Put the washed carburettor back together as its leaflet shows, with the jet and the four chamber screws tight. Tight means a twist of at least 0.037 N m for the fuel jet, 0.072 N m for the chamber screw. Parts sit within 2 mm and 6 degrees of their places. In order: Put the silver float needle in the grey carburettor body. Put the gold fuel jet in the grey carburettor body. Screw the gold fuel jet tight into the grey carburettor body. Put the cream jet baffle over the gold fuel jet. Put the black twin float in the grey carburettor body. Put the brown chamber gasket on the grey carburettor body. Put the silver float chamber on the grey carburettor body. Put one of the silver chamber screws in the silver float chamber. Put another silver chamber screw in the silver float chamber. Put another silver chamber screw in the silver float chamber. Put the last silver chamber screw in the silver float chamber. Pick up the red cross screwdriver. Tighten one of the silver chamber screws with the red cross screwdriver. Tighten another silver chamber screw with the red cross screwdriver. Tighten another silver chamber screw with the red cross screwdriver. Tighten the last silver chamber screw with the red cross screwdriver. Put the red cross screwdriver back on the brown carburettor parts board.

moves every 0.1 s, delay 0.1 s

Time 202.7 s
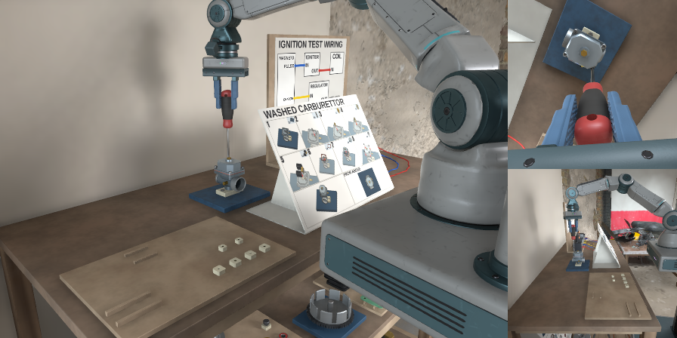C517 R480539518499600502405499532031e555466473

R496508504500564500500e487501495
R497508505500564500500
R498508506499564500500
R499507506499564500500
R500507506500564500500
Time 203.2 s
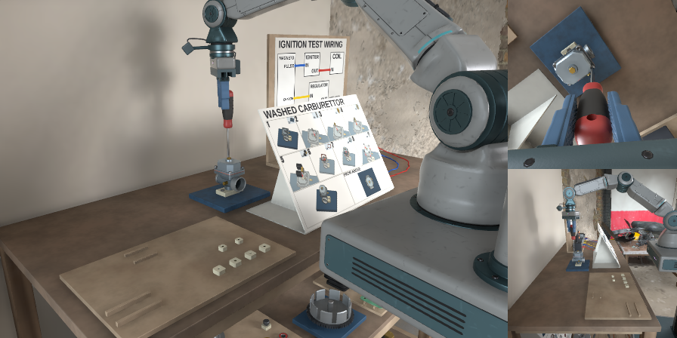C517 R478539520501600501485499599031e548466470

R501507505500564500500
R502507505500564501500
R503507504500564501500
R503507503500564500500e496496495
R504507502500563500500
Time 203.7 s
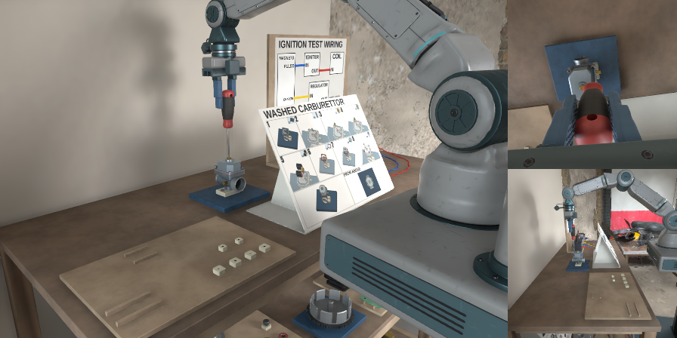C517 R480539523501600499587500549031e543464465

R505507501500563501500
R505508499500564501500
R504508498500564500500
R503508498500564500500
R503508498500564500500
